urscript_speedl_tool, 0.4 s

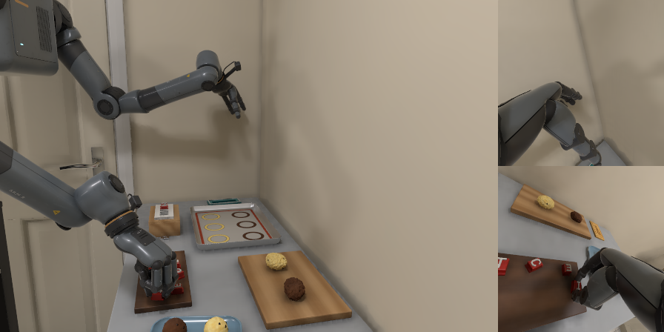R -178 386 634, 0 100 0, 93 -1 -37, 6, tips 17 30 124, 25 61 125, 6 44 73, -13 40 66. L -35 65 1290, 40 91 12, -6 15 -99, 96, tips 17 13 122, 29 -106 123, 6 -107 125, -18 -107 121. Camera 418, 0 20 98, 100 -1 0

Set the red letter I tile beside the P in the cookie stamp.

speedl(in_tool([0.075, -0.050, -0.134, -0.10, 0.09, -0.07]), a=5) # right
rq_move(255) # right
set_thumb([-0.003, 0.005, 0.000]) # right
set_index([-0.002, -0.005, 0.002]) # right
set_middle([0.000, 0.000, -0.006]) # right
set_ring([0.000, 0.000, -0.006]) # right
speedl(in_tool([0.000, 0.000, 0.000, 0.00, 0.00, 0.00]), a=5) # left
rq_move(0) # left
set_thumb([0.000, 0.000, 0.000]) # left
set_index([0.000, 0.000, 0.000]) # left
set_middle([0.000, 0.000, 0.000]) # left
set_ring([0.000, 0.000, 0.000]) # left
